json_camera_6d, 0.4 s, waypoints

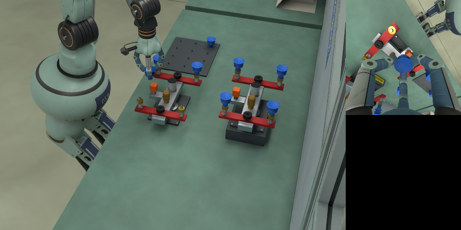R -82 -160 1734, 2 74 68, -2 -68 74, 33, tips 0 -23 146, 22 13 146, -21 13 146. Base. Camera 1230, -1 -75 -66
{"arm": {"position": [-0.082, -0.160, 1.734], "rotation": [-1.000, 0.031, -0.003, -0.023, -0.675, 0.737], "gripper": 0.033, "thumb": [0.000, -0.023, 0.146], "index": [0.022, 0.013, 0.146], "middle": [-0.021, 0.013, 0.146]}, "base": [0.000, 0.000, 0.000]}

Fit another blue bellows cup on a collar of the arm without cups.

{"arm": {"position": [-0.119, -0.106, 1.703], "rotation": [-0.999, 0.028, -0.017, -0.031, -0.663, 0.748], "gripper": 0.018, "thumb": [0.000, -0.004, 0.136], "index": [-0.005, -0.001, 0.131], "middle": [0.005, -0.003, 0.131]}, "base": [0.000, 0.000, 0.000]}
